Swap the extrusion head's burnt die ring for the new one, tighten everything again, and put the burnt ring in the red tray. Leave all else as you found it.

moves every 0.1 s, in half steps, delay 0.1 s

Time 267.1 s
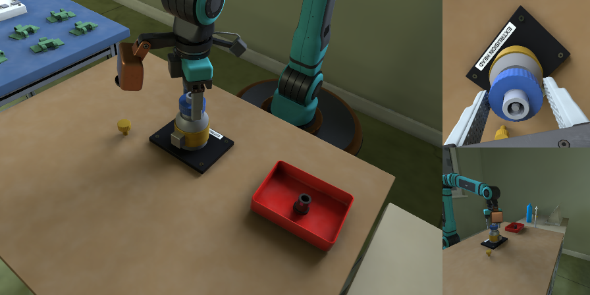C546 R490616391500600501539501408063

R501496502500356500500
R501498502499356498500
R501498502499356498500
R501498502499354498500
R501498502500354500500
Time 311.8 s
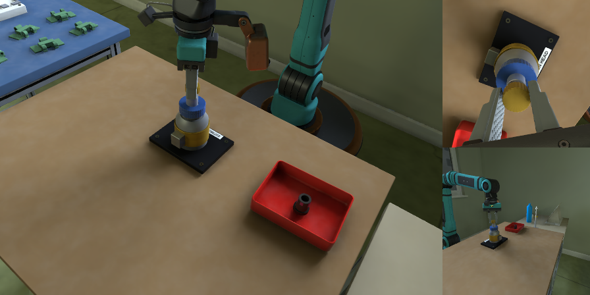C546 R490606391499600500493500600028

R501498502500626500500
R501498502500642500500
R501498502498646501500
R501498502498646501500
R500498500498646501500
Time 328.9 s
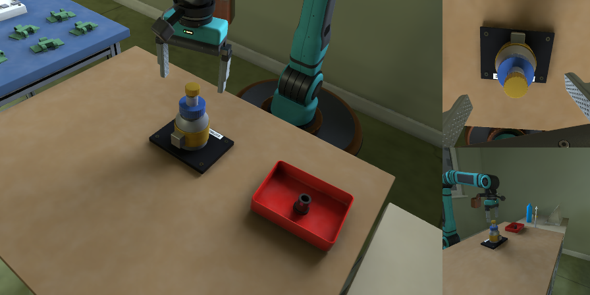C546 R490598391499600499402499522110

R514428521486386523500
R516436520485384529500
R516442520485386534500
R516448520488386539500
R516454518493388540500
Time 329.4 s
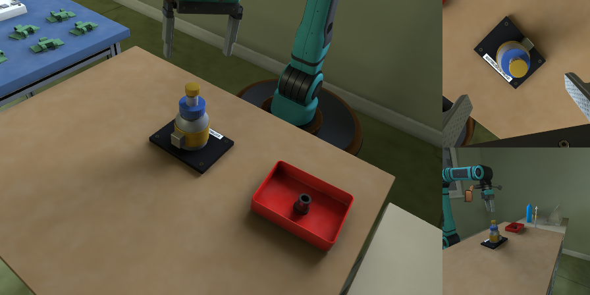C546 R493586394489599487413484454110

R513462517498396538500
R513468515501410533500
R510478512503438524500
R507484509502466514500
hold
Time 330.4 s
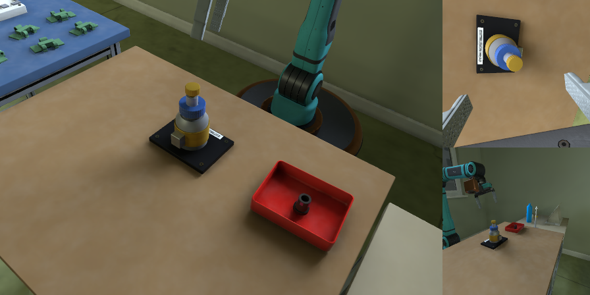C546 R496578398479594473474468409110

hold
hold
hold
hold
hold
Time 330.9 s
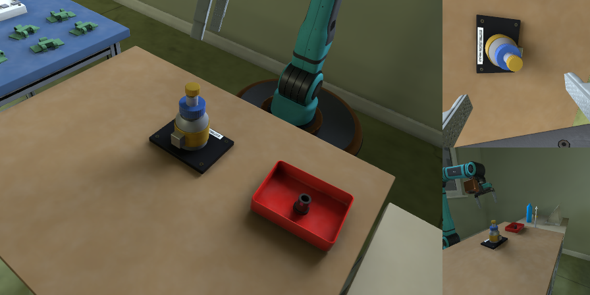C546 R495578398479594473474468409110

done
